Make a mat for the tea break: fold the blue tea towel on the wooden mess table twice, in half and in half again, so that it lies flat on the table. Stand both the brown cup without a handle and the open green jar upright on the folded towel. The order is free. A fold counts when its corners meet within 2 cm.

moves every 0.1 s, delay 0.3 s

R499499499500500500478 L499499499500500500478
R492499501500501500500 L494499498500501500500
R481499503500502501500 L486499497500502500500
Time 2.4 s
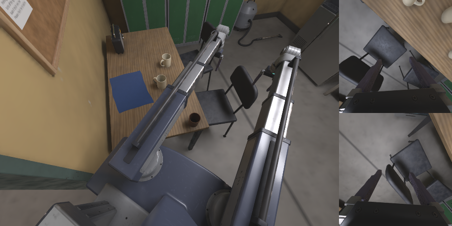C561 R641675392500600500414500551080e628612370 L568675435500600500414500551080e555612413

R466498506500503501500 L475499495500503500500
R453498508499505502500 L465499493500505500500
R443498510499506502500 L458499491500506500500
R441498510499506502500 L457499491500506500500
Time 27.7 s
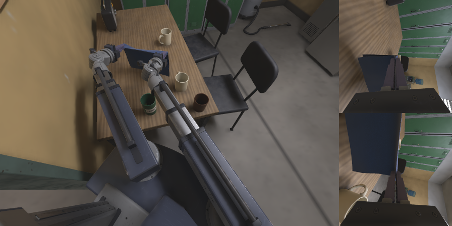C561 R492633418525532591508405531003e489613339 L431633434525533591508405531003e428613355

R501506496497500501500 L500505497497500501500
R499513492493500502500 L499512493493500502500
R497519485490500503500 L497519485490500503500
R495522477489500503500 L494522477489500503500
R494522471489500503500 L493521471489500503500
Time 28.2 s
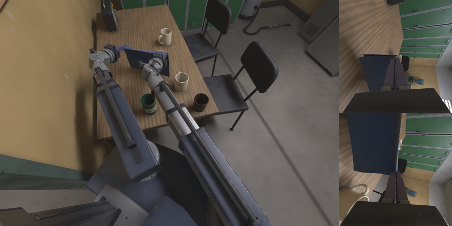C561 R492635417525535590509406534003e489613339 L431635434525535590509406534003e428613355

R493520468490500503500 L492519468490500503500
R493518468490500503500 L492518468490500503500
R492518467490500503500 L492518468490500503500
R492519468489500502500 L492519468489500503500
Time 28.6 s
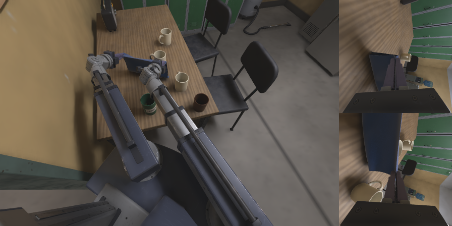C561 R490643408523548585513412547003e488613334 L428643424523548585512412547003e427613351

R492519469489500503500 L492519468489500503500
R492519468489500503500 L492519468488500503500
R493518469489500503500 L492518469488500504500
R494516474490500503500 L494515474490500503500
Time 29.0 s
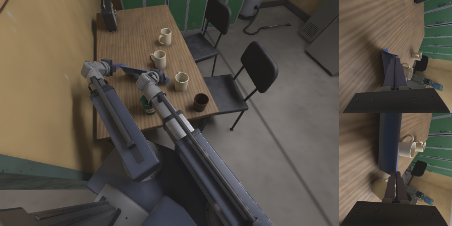C561 R486650395521560577515420558003e487613326 L425651411521560577516420558003e426613343

R496512481492500502500 L495511481492500502500
R499507489 L498506490
L500502496498500501500
hold
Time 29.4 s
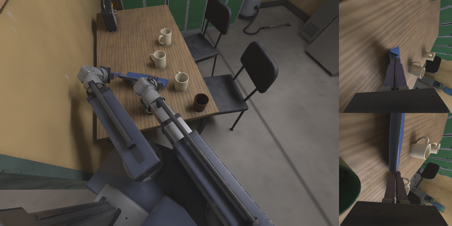C561 R483657384518571568518430569003e486613321 L422657400519571568519430569003e426613338

hold
hold
R501499500
hold
hold
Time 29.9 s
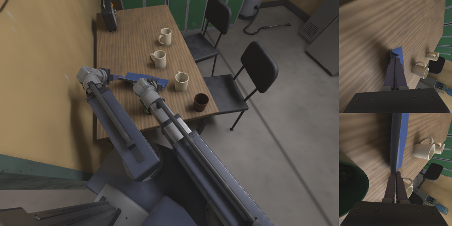C561 R483658382518573566519432571003e486613320 L421659398518573566519432571003e426613337

R501499500
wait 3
R503502506498501501500 L503501505498500501500
R506505513496501501500 L505504512496500501500
R509508522494500503500 L508508521494499503500
R510511527492499505500 L510511526492499505500
R512514529490498508500 L511513528490498508500
R512515528489498510500 L510514527489498510500
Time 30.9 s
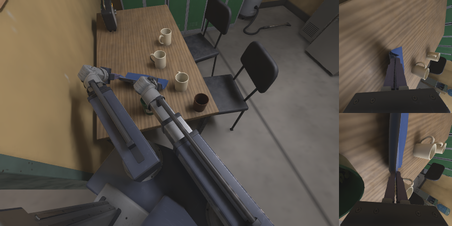C561 R483659384518575564520433572003e486612324 L422659400518575564520434572003e426612340

R510515525487497511500 L509515524487497511500
R508516521486497511500 L508515520485497512500
R506514516484497511500 L506514515484497512500
R505512512484498511500 L504512512484498511500
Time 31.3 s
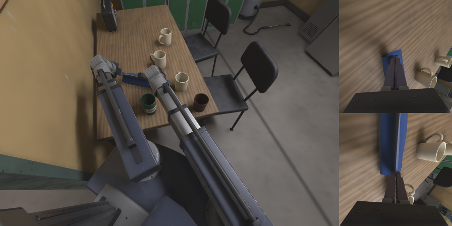C561 R487665395509584554524446580003e493613339 L426665411509584554524446580003e432613355

R504509509483498511500 L503509509483498510500
R503507508483498510500 L502507508483497510500
R503505508482498508500 L502504507482497509500
R503503507481498506500 L502503507481498507500
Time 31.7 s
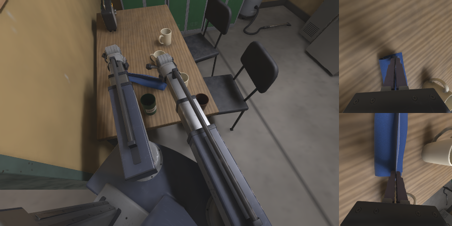C561 R490671402493593535527468591003e502612357 L428671418493593535527468591003e441612372

R503501506480498504500 L503501507480498504500
R503499506480498502500 L502499506480498501500
R503497506480498499500 L502497506481498499500
R502496505481498497500 L502495506481498497500
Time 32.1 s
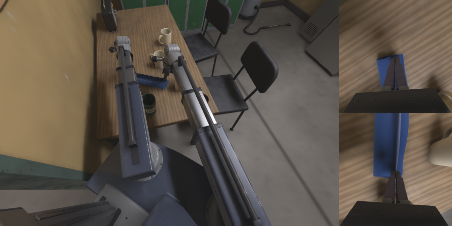C561 R490674406481598511527494596003e509613375 L429674421481598511527495596003e447613390

R502495504485498497500 L502494504484498496500
R502495502489498497540 L502495503489499496540
R502496500494499498540 L501496500494500498540
R501497500497500499540 L501497499498500499540
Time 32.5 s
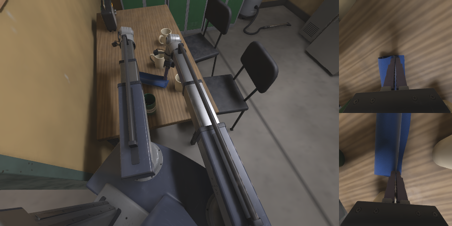C561 R491673408482597484525521595003e509613394 L429673424481597484524520595003e446613409

R501498499499500499540 L500498499500500500540
R500499500500500500534 L500498499500500500538
L500498500
hold
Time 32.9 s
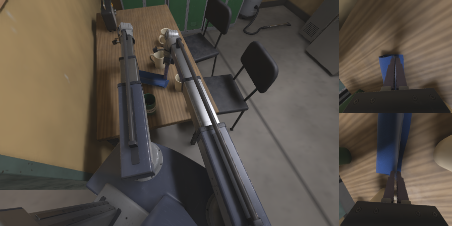C561 R492672409485595473524530592010e507612401 L430672424485595474524530592006e445612416

hold
hold
hold
hold
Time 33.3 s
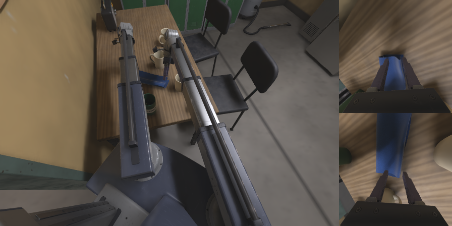C561 R491672409485595473524530592043e507612401 L430672424485595473524530592042e444612416

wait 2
R501498499
R501495499e499496500 L501494499e500496500
R501488499e499489500 L501488499e500489500
R500480499e499482500 L500479499e500482500
R500473499e500477502 L500473499e500477502
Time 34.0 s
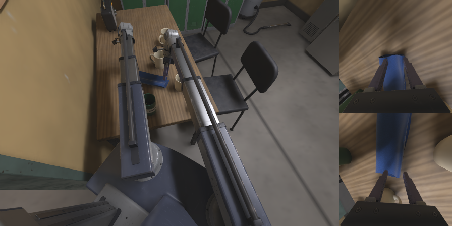C561 R492672409485595473524530592044e507612401 L430672424485595473524530592044e444612416

R500468500e501476504 L500467499e501476504
R501468500e501476503 L501468500e501476503
R501469500e500476502 L501469500e501476502
R501470499e500476500 L501469499e500476501
